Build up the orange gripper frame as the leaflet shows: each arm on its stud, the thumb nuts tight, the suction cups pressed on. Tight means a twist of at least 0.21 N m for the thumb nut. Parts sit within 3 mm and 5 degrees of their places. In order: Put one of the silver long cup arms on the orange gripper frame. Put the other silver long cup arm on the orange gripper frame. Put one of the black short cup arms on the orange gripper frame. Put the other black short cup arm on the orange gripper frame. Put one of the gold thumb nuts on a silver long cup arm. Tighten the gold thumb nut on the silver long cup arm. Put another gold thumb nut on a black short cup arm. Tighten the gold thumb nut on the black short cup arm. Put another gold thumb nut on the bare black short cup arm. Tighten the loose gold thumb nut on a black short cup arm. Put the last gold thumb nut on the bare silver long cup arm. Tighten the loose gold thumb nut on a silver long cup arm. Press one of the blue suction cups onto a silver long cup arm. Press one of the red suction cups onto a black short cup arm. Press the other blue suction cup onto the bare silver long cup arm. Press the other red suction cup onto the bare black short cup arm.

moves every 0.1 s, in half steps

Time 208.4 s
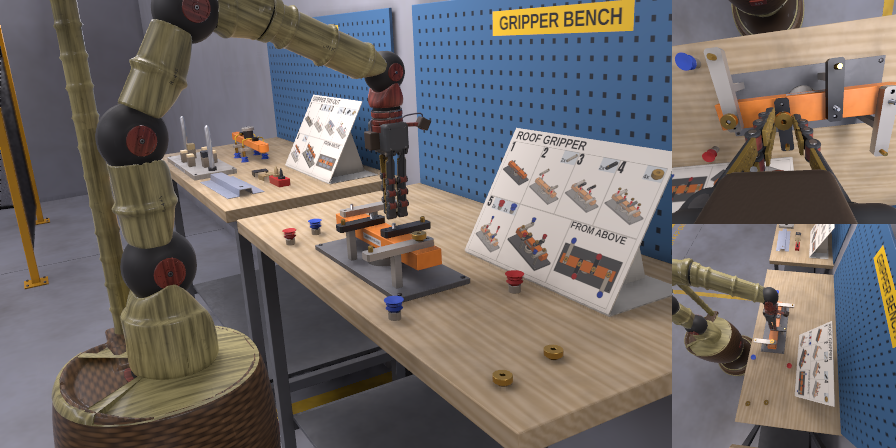C517 R523597585499600500464500593028e440492533

R499504496
R499510496
R498514498
R500514498
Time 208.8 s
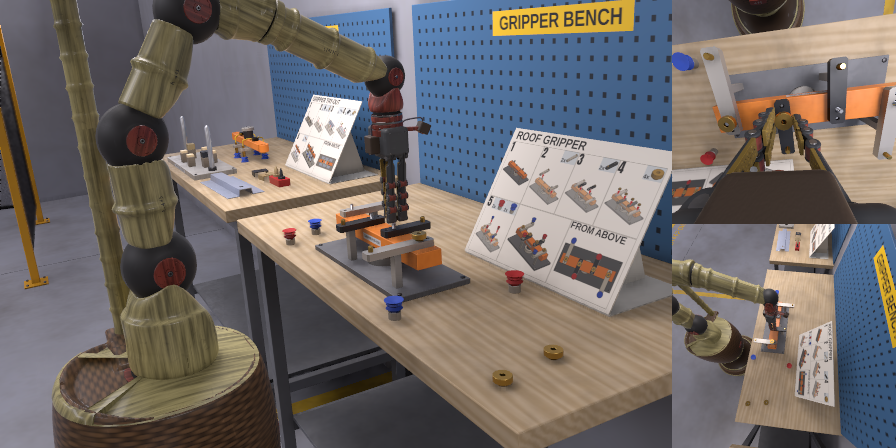C517 R523599585499600500464500593028e441492533

R498512498
R498510498
R498510500
hold
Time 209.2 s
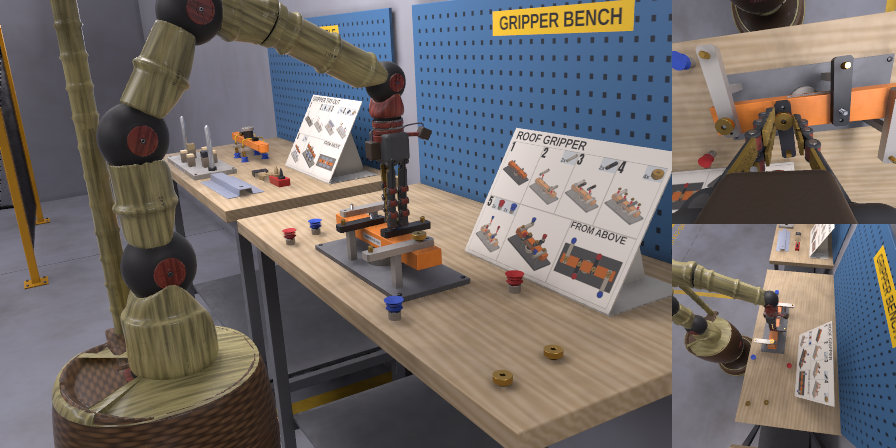C517 R523602584499600500464500593028e442493534

R498500500
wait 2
R498500500502548500500
R498500500502594500500
R498500500500610500500
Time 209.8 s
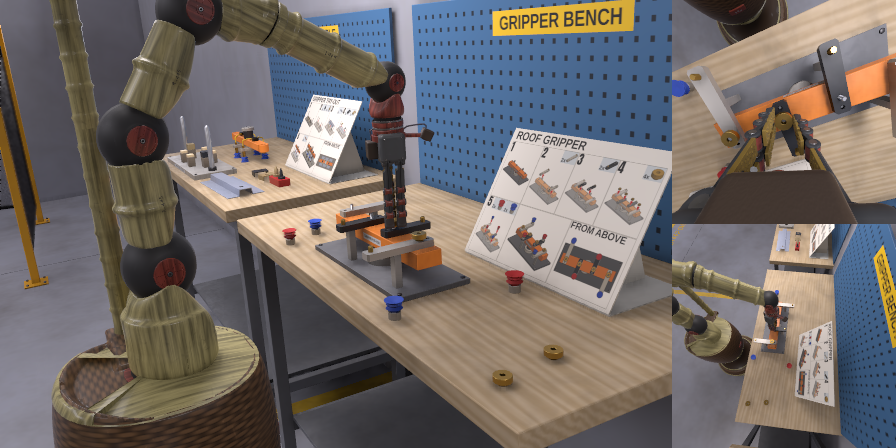C517 R523602584499600500498500600028e442493533

R498500500500610500500
R498500500502612500500
R498500500502612500500
R498500500500612500500
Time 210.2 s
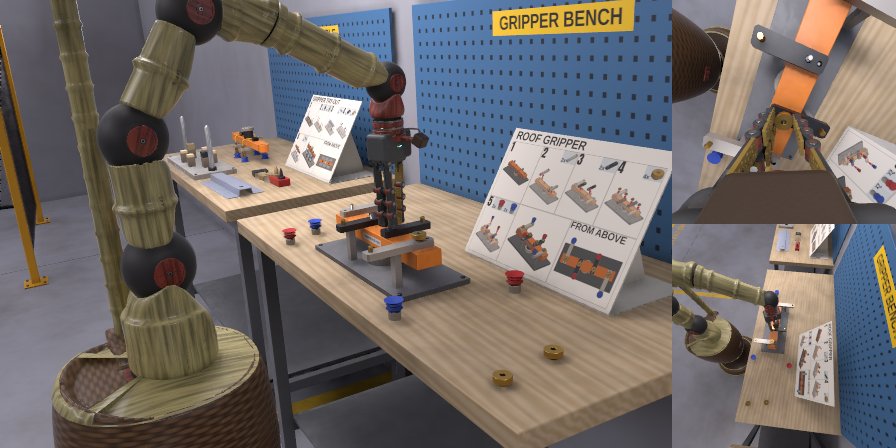C517 R523602584499600500565500576028e442493534

R498500500500612500500
R496500499500612500500
R496500499502612500500
R496500499502610500500
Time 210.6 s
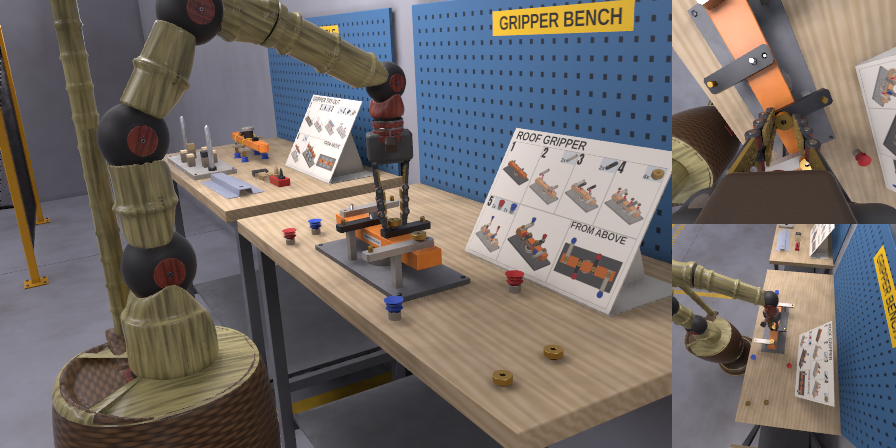C517 R523602584499600500600501492028e442493533

R496500499500610500500
R496500499500612500500
R496500499500612500500
R496500499500612500500
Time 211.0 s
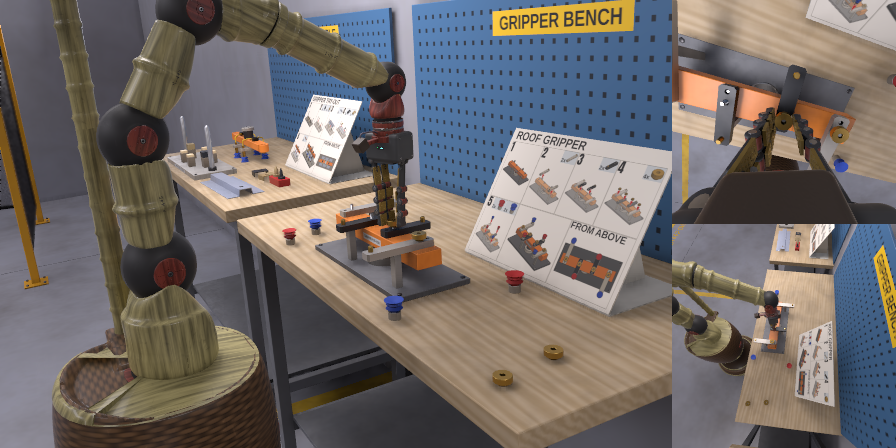C517 R523602584499600500562501421028e442493533

R496500499500612498500
R496500501500612498500
R496500501500612500500
R498500502502612500500
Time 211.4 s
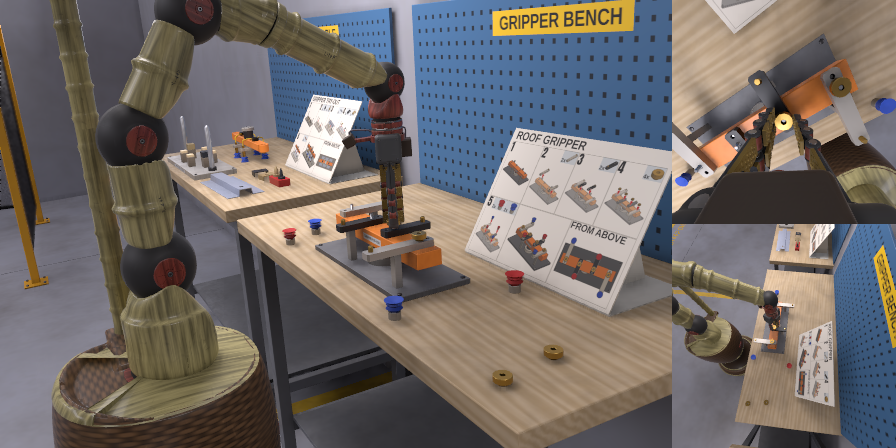C517 R523602584500600500482500402028e441493533

R498500502502612500500
R498500502502610500500
R498500502502610500500
R498500502502612500500
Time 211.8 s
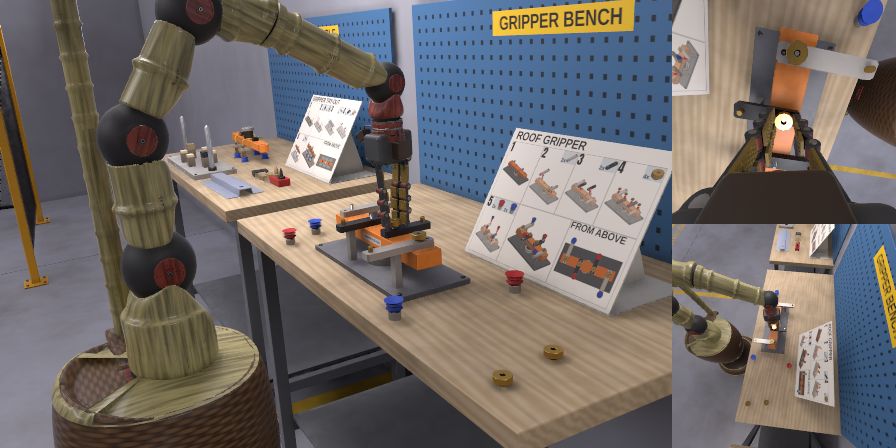C517 R523602584500600500416500447028e442493534

R498500502502612500500
R498498502502612500500
R498498502500612500500
R498498502500612500500
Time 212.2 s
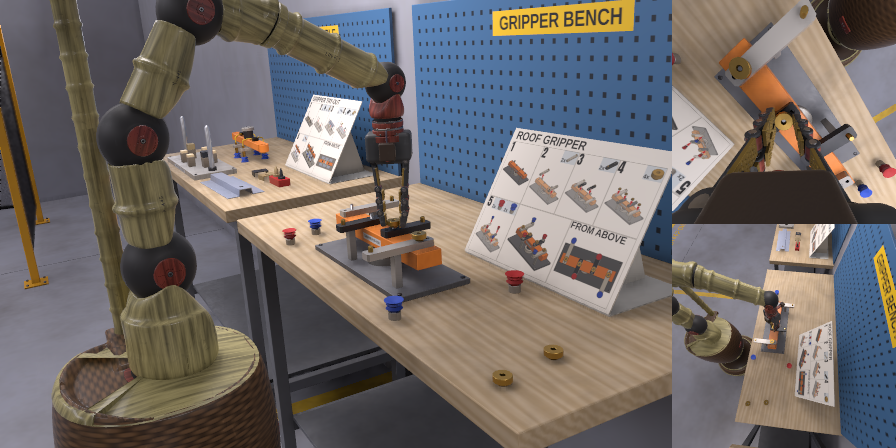C517 R523602584499600500404499527028e442493534

R498500500502604498510
R498498500502570498508
R498498500500534500500
hold
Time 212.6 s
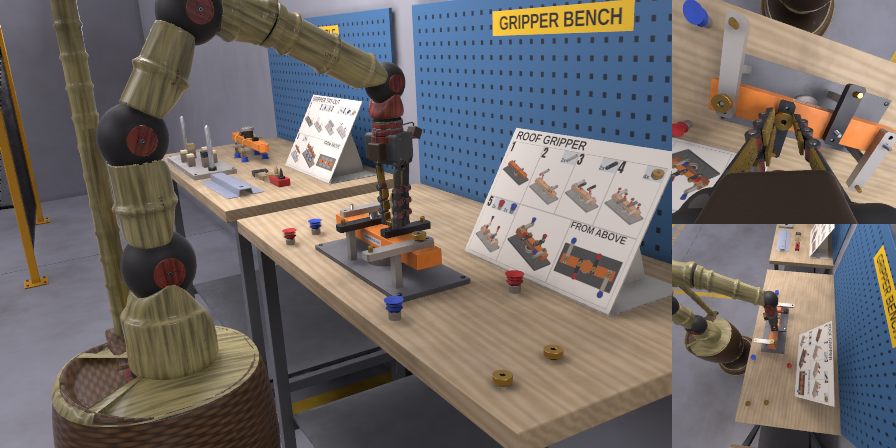C517 R523602585499600500431500572029e442493534

hold
hold
hold
hold
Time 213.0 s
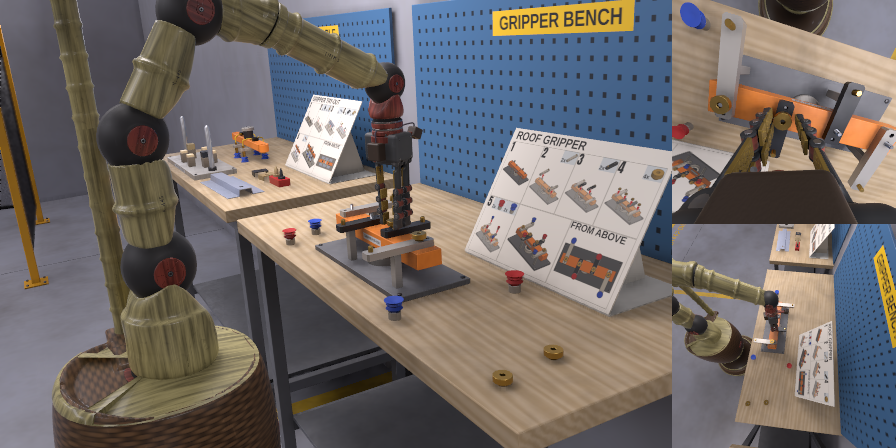C517 R523602585499600500432500573036e442493534

hold
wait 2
R501498496
R501498494
hold
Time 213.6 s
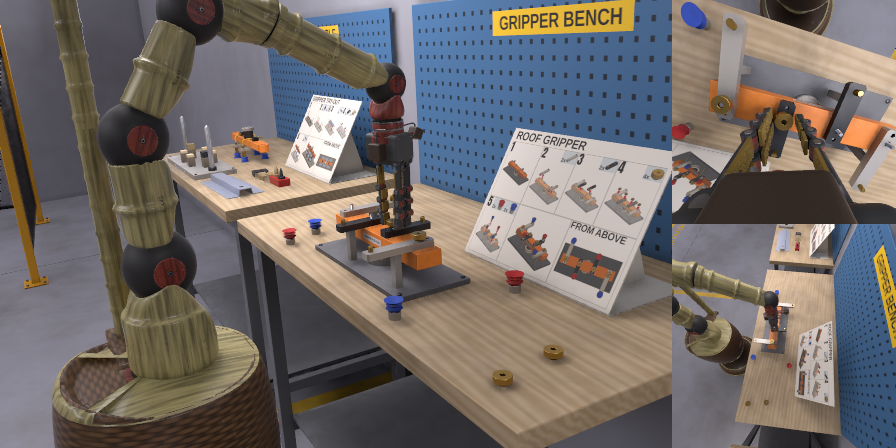C517 R523602584499600500432500573036e442493533

hold
hold
R498496498500452500500
R498496498500404500500
R499496496500388500500
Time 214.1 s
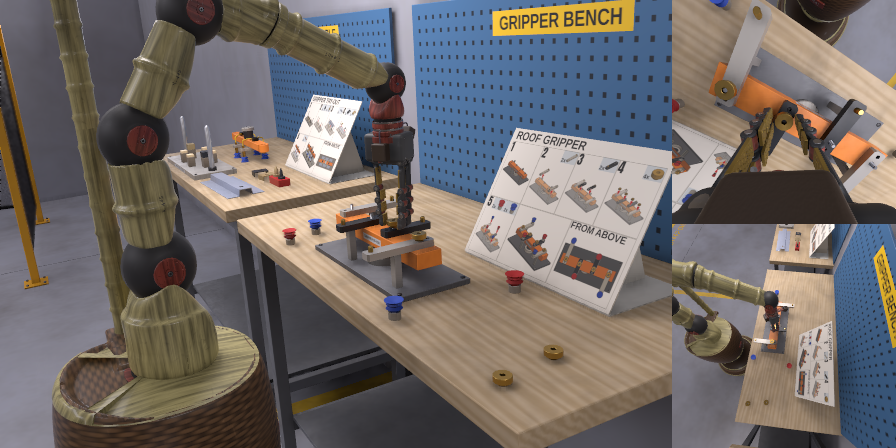C517 R523602584499600500416500554036e442493533

R499496496502386500500
R498498498502384500500
R498498498500384500500
R498496498500386500500
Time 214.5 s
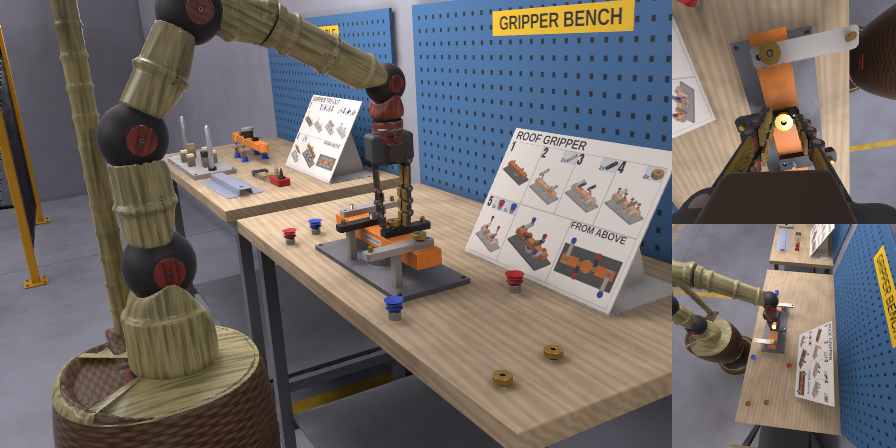C517 R523602584499600501404500471036e441493533

R500496498500386500500
R501496496500386500500
R499498496500384500500
R498496498500384500500
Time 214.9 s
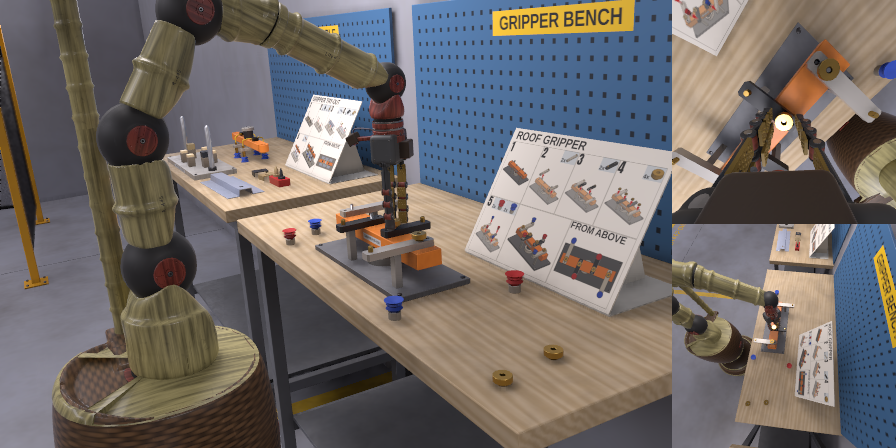C517 R523602584499600500471500404036e442493533

R498496498500386500500
R498496498500386500500
R498498498500386500500
R500498498500386500500
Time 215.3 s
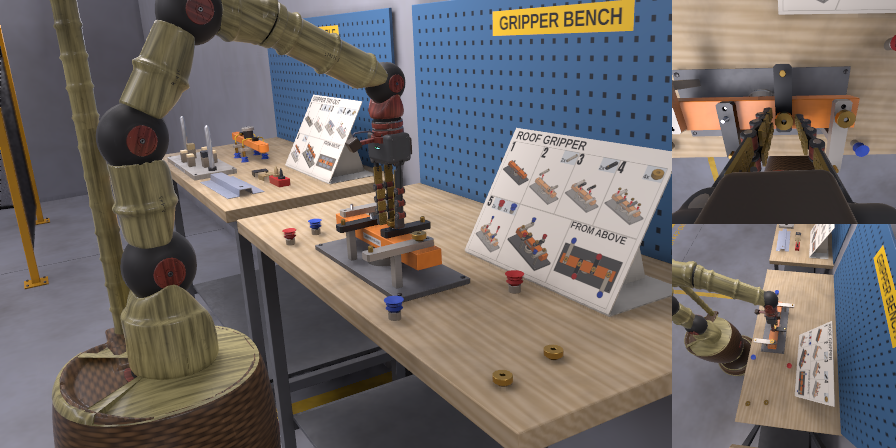C517 R523602584500600500554500416036e441493533

R501496496500384500500
R499496496500384500500
R498496498500386500500
R498498498500386500500
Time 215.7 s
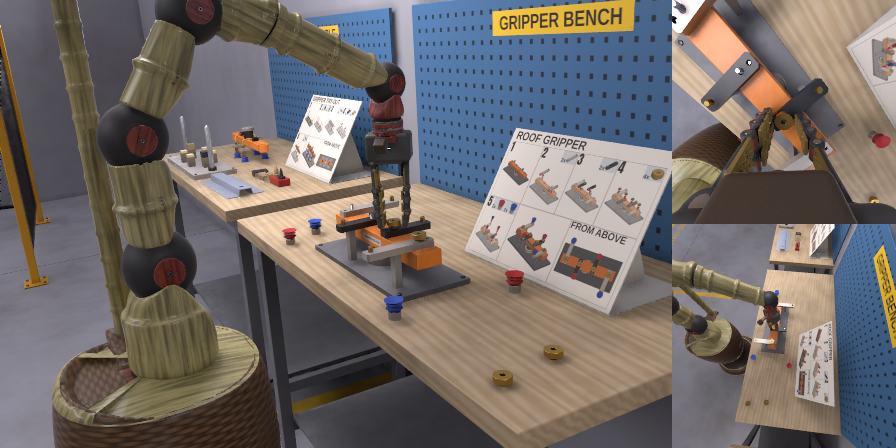C517 R523602584500600500599500488036e441493533

R500498498500386500500
R498496498500384500500
R498496498502384500500
R498496498502386500500
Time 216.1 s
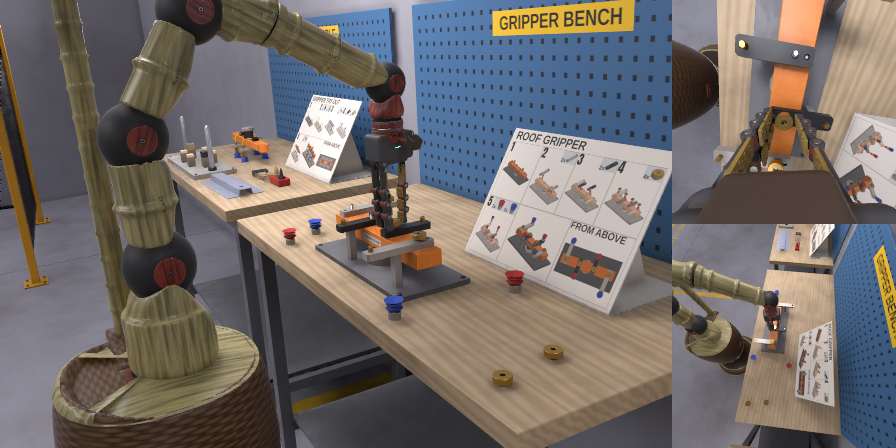C517 R523602584499600500573500569036e441493533

R499496496500392500478
R500496498500428500500
R500498498500468500500
R498498498500490500500
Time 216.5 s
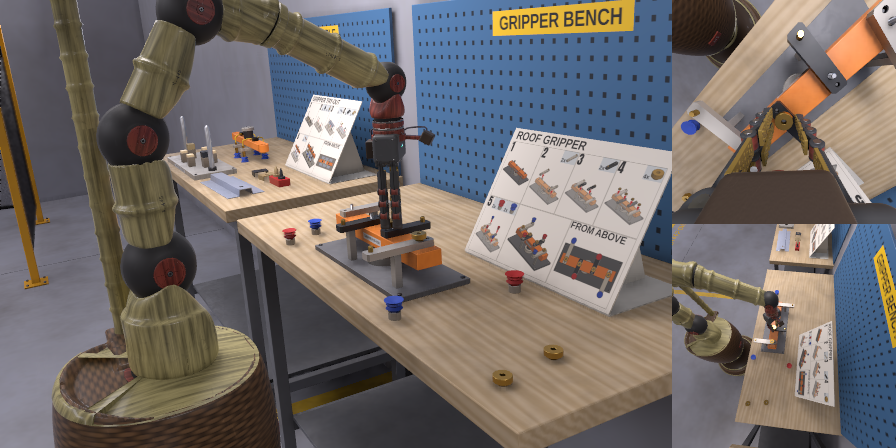C517 R523602584499600500526500597034e442493533

hold
hold
hold
hold
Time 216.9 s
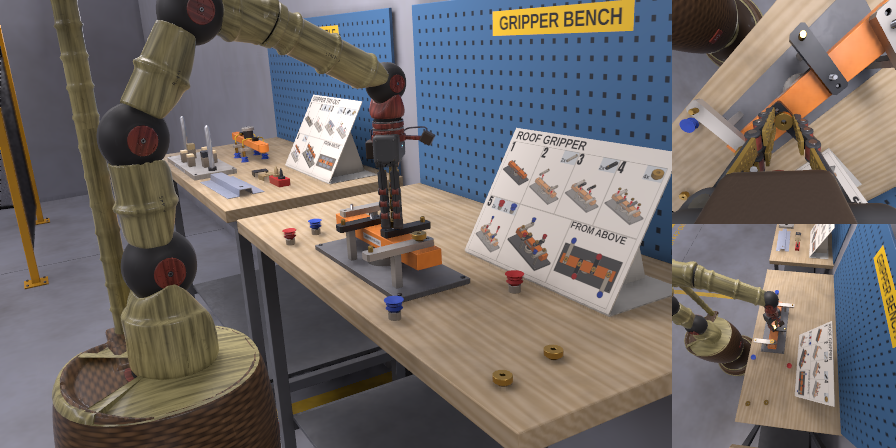C517 R523602584499600500525500597028e442493533

R499496496500548500500
R499496496500598500500
R499496496500614500500
R499496496500614500500
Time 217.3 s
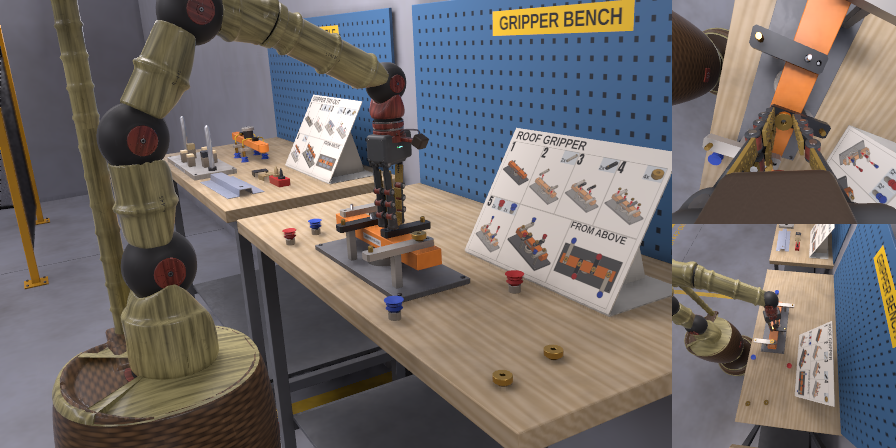C517 R523602584499600500566500575028e442493533

R498496498500614500500
R498496498500616500500
R498496498500616500500
R498496498500614500500
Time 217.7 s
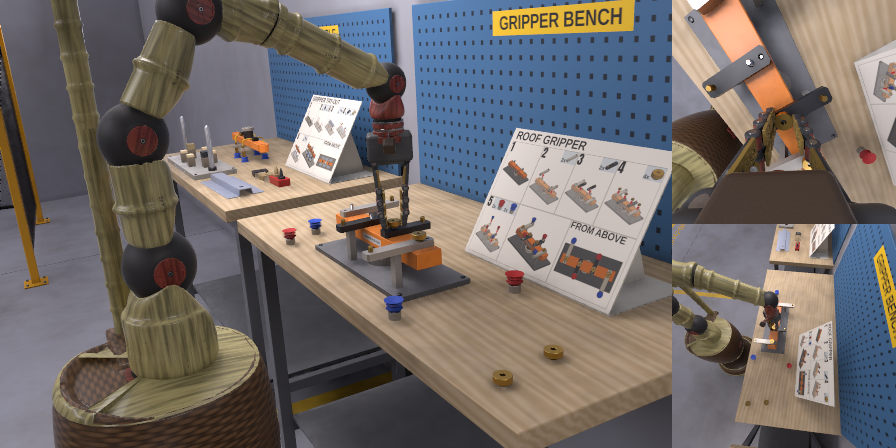C517 R523602584499600500599501487028e442493533

R498496498500614500500
R498496498500616500500
R498496498500616500500
R498496498500614500500
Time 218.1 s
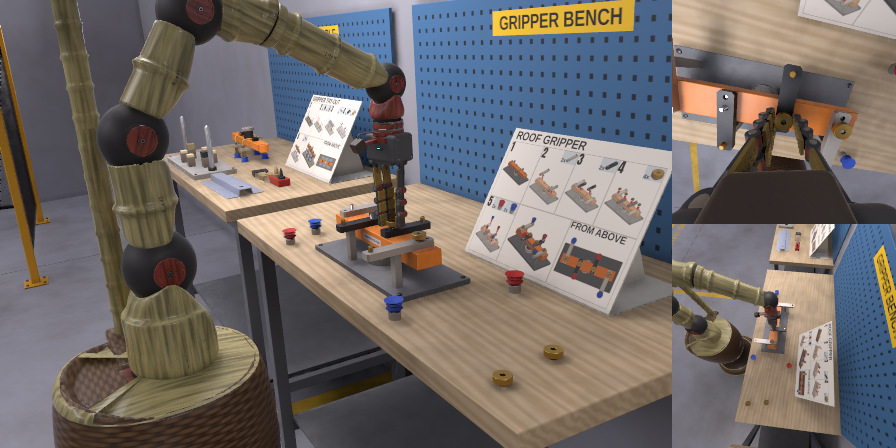C517 R523602584499600500562501422028e441493533

R498496498500614500500
R498496498500616500500
R498496498500616500500
R500496498500614500500
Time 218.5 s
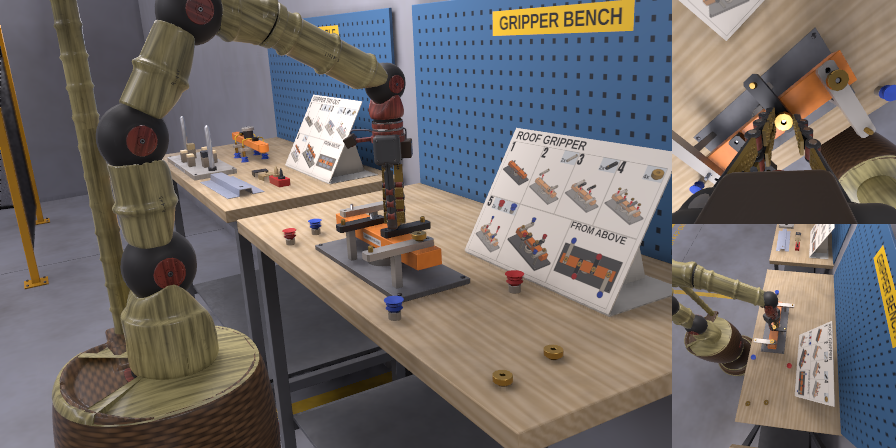C517 R523602584500600500480500402028e441493533

R500496498500614500500
R500496498500616500500
R500496498500616500500
R500496498500614500500
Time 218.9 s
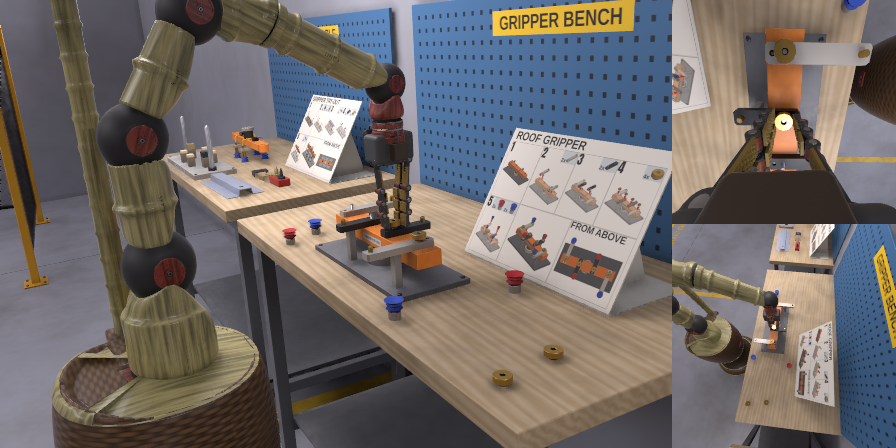C517 R523602584499600500408500462028e442493533

R501496496500614500500
R501496496500616500500
R499496496500616500500
R499496496500608500510
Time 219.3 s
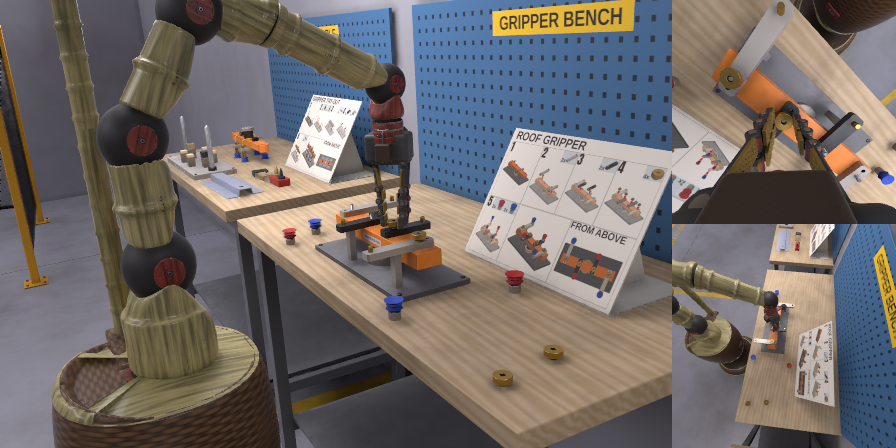C517 R523602584499600500411499546028e442493533

R499496496500572500508
R499496496500532500500
R498496498500510500500
R498498498
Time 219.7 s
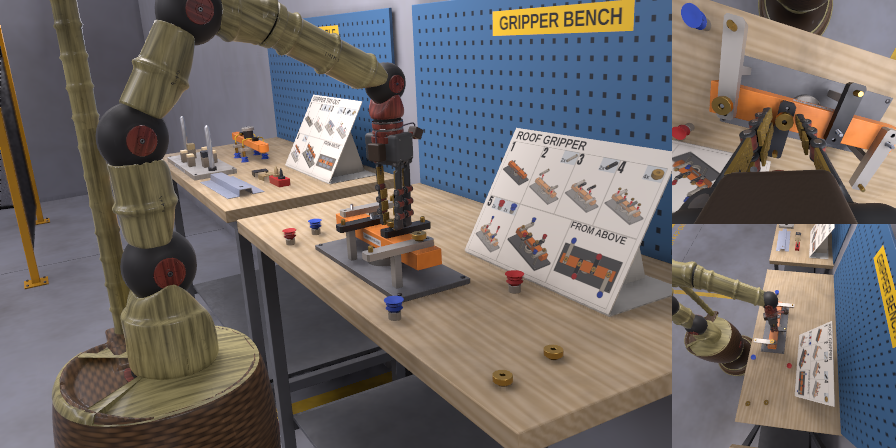C517 R523602584500600500432499573038e441493533

hold
hold
hold
hold
R500496498500452500500
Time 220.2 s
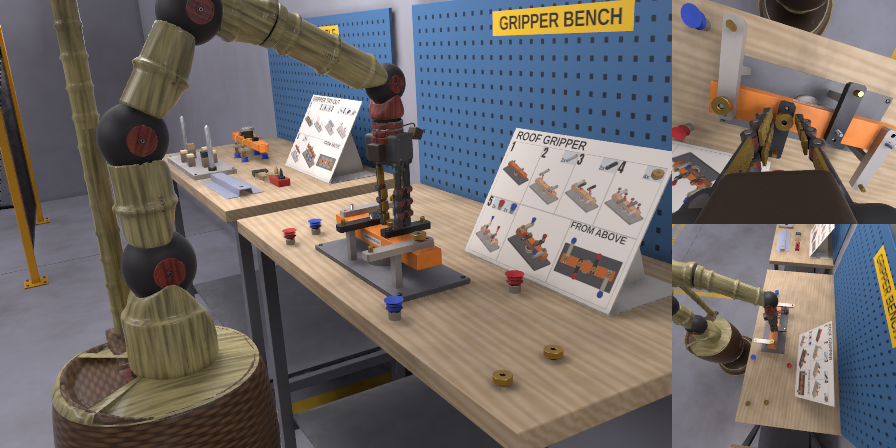C517 R523602584499600500429499570036e442493533

R500496498500404500500
R498498498500386500500
R498498498500386500500
R498496498500386500500
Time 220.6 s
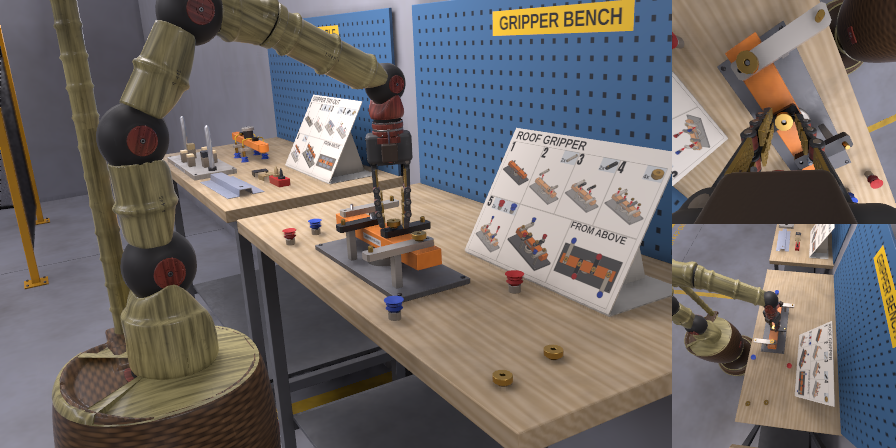C517 R523602584500600500400500504036e442493533

R498496498502384500500
R499496496502384500500
R499498496500386500500
R498498498500386500500
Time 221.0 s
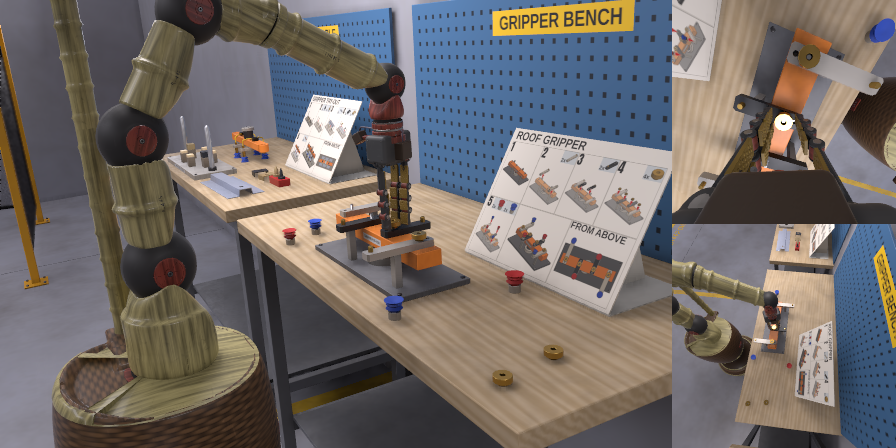C517 R523602584500600500442500419036e441493533

R500496498500384500500
R501496496500384500500
R499496496500386500500
R498498498500386500500
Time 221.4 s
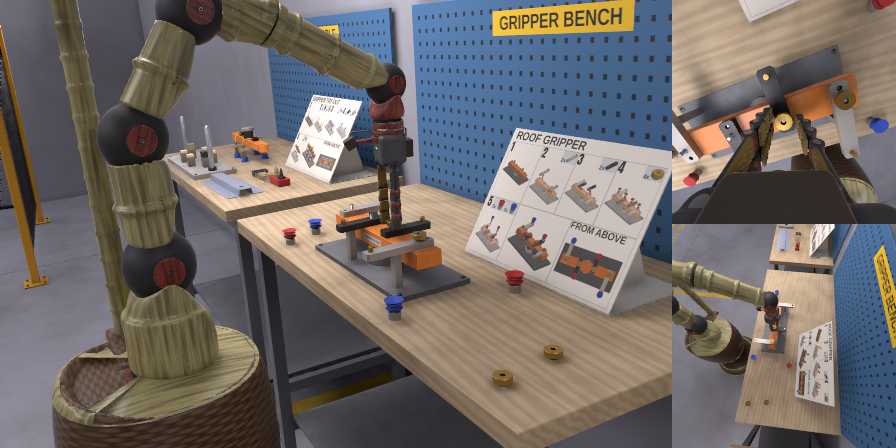C517 R523602584499600500525501403036e442493533

R498496498500386500500
R500496498500386500500
R500496498500384500500
R498498498500384500500
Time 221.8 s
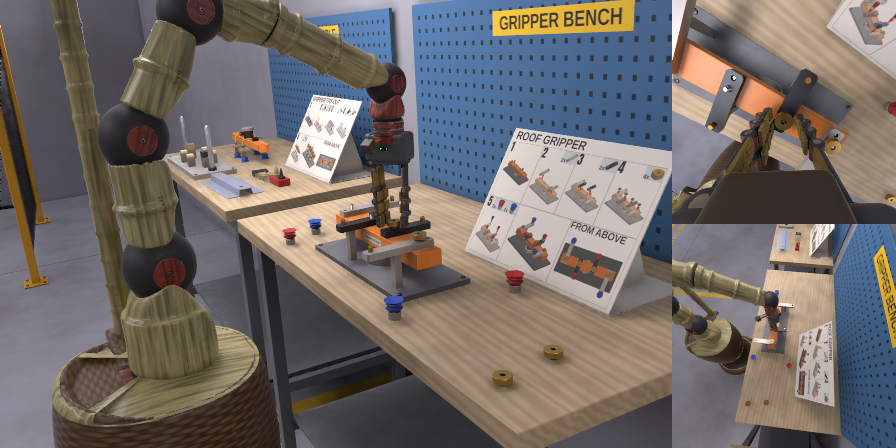C517 R523602584499600500590501457036e442493533

R498498498500386500500
R498496498502386500500
R498496498502384500500
R501496496500384498500
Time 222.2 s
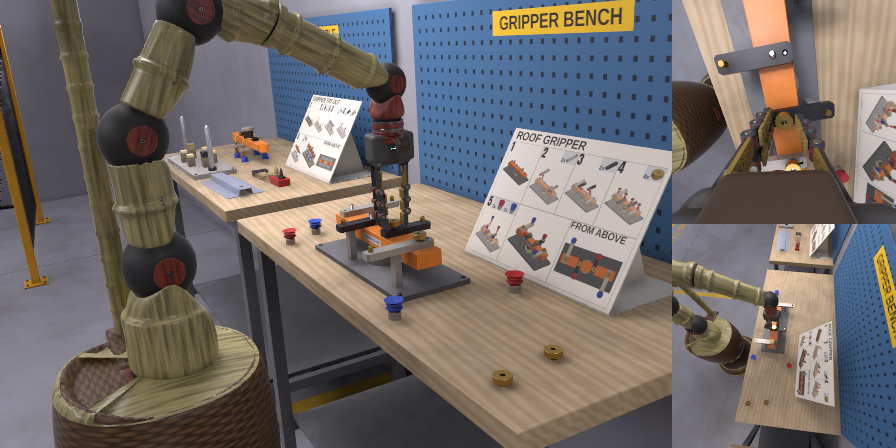C517 R523602584499600500591501542036e442493533

R501498496500386498500
R498498498500386500500
R498498498500392500478
R498496498500428500500
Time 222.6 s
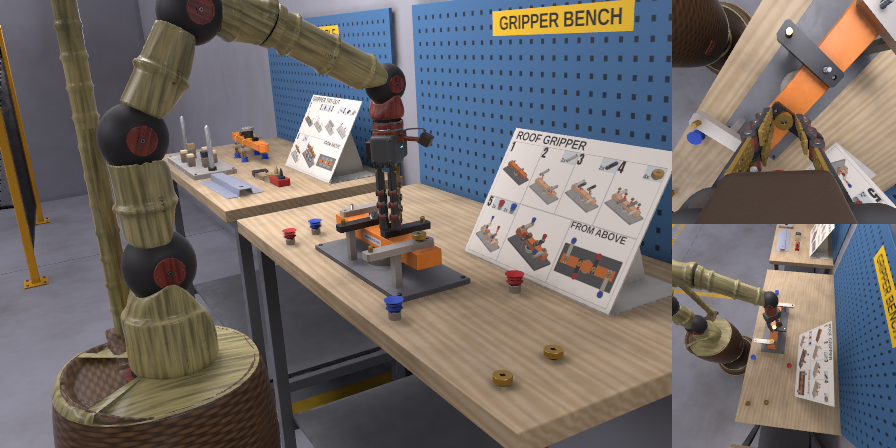C517 R523602584500600500533500594036e442493533

R498496498500468500500
R498496498500490500500
hold
hold
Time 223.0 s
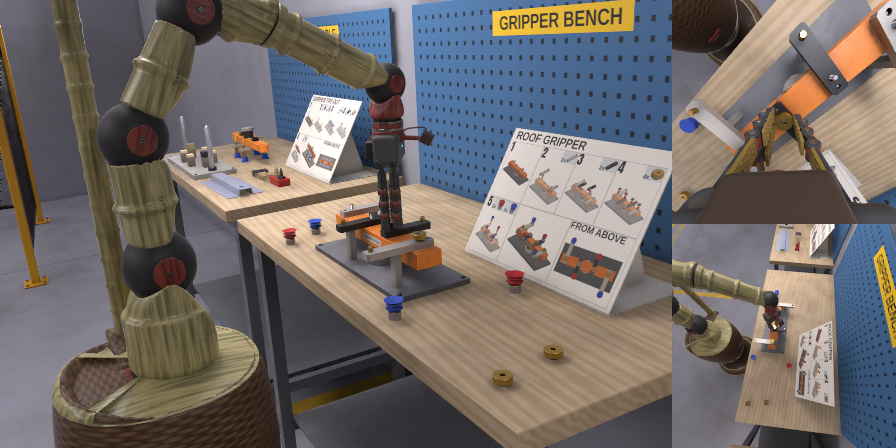C517 R523602584499600500525500597029e442493533

hold
hold
hold
R499496496500548500500
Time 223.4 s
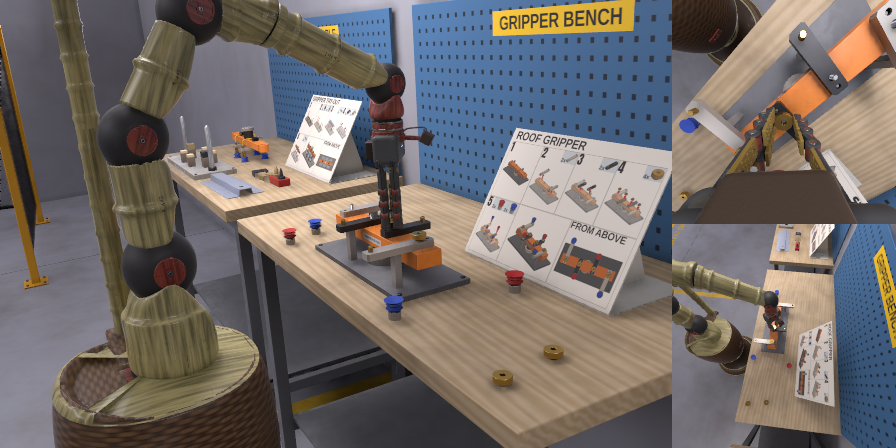C517 R523602584499600500529500596028e442493533

R499496496500598500500
R499496496500614500500
R499496496500614500500
R499498496500616500500
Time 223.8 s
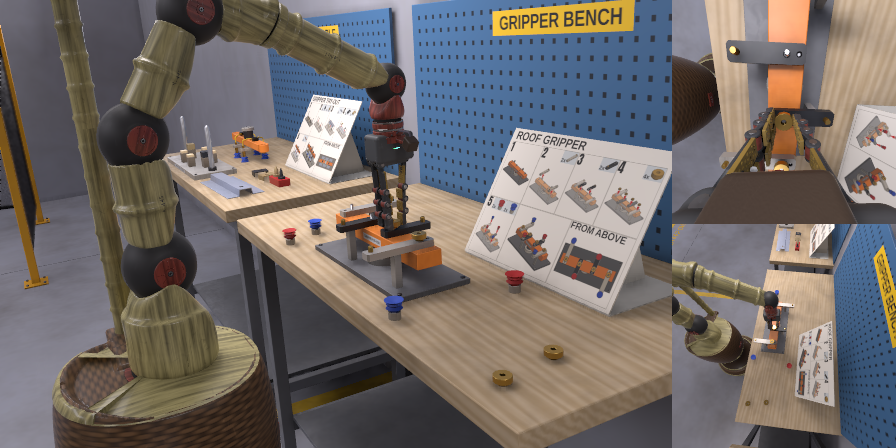C517 R523602584499600500591501541028e442493533

R499498496500616500500
R499498496500616500500
R499498496500616500500
R498498498500616500500
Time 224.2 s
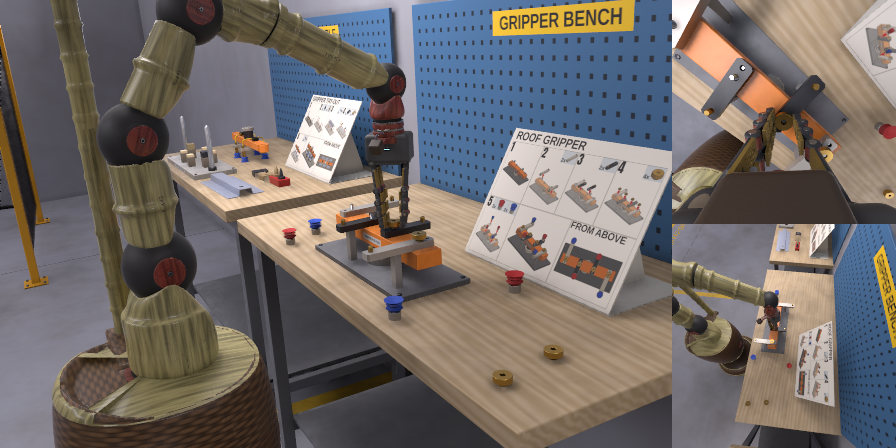C517 R523602584499600500590501456028e442493533

R498498498500616500500
R498498498500616500500
R498498498500616500500
R498498498500614500500
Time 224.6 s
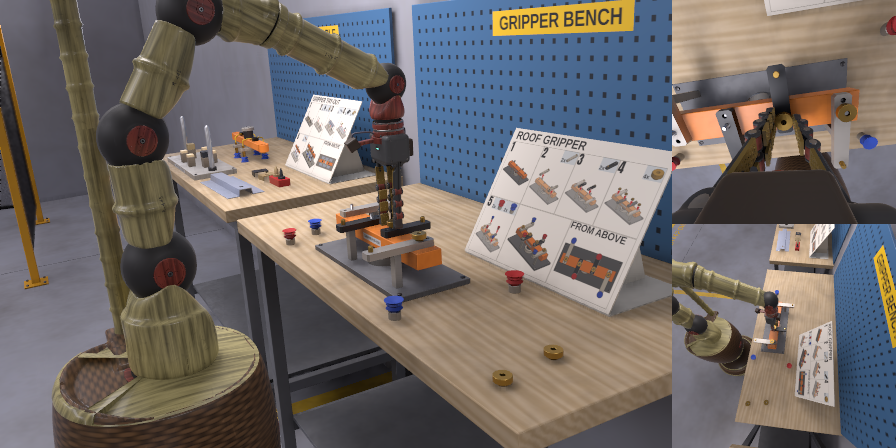C517 R523602584499600500524501403028e442493533

R498498498500614500500
R498498498500616500500
R498498498500616500500
R498498498500614500500
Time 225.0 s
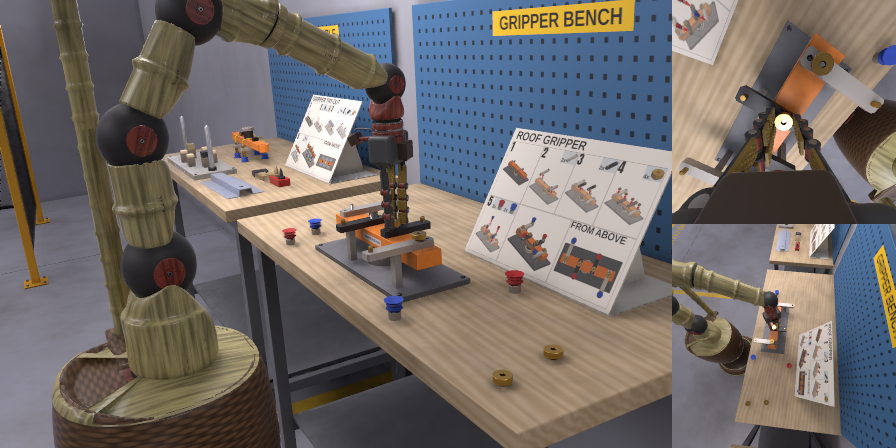C517 R523602584500600501441500419028e442493533

R498498498500614500500
R498498498500616500500
R500498498500616500500
R500498498500614500500
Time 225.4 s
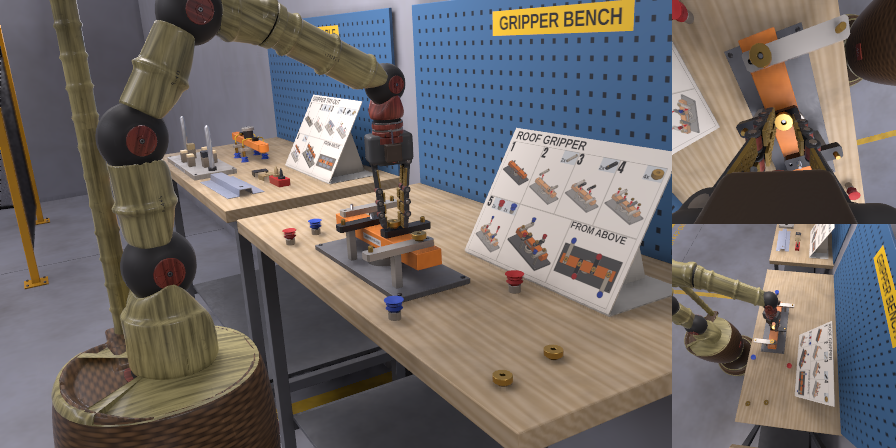C517 R523602584500600500400500493028e442493533

R500498498500614500500
R500498498500616500500
R500498498500608500510
R501498496500572500508
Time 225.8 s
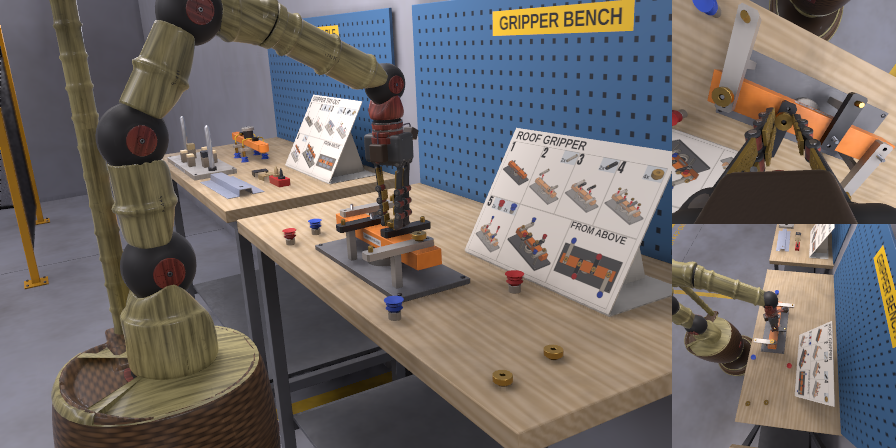C517 R523602584500600500422500563028e442493533

R501498496500532500500
R501498496500510500500
hold
hold
